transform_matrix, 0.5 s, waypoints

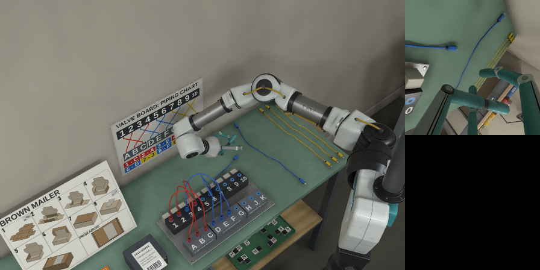R 511 -376 107, -42 -68 -60, -31 -52 80, 50, tips 0 54 154, 17 10 200, -17 10 200. Base. Camera 201 843 1565, 23 -63 -74, -94 -33 -2
matrix: 0.852 -0.307 -0.423 0.511 -0.523 -0.516 -0.678 -0.376 -0.010 0.800 -0.600 0.107; gripper: 0.050; thumb: 0.000 0.054 0.154; index: 0.017 0.010 0.200; middle: -0.017 0.010 0.200
base: 0.000 0.000 0.000

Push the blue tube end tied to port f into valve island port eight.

matrix: 0.912 -0.191 -0.362 0.515 -0.409 -0.431 -0.804 -0.395 -0.002 0.882 -0.471 0.034; gripper: 0.049; middle: -0.017 0.011 0.200
base: 0.000 0.000 0.001
